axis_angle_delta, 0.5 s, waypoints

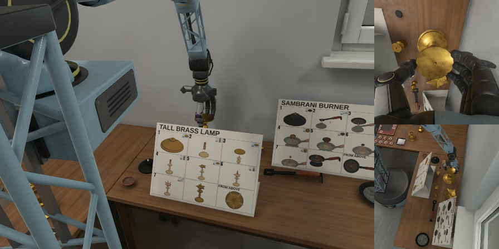R 836 -117 182, 7 -1 -100, 99 -11 8, 85, tips 0 -58 176, 30 40 178, 0 49 178, -30 40 178. Camera -279 -336 805, 83 23 -50, 22 -97 -7

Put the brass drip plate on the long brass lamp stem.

position: 0.1 0.0 -0.4; gripper: 7.0; thumb: 0.0 1.6 -0.1; index: 0.0 -0.9 -0.2; middle: 0.0 -1.0 -0.1; ring: 0.0 -1.0 -0.2
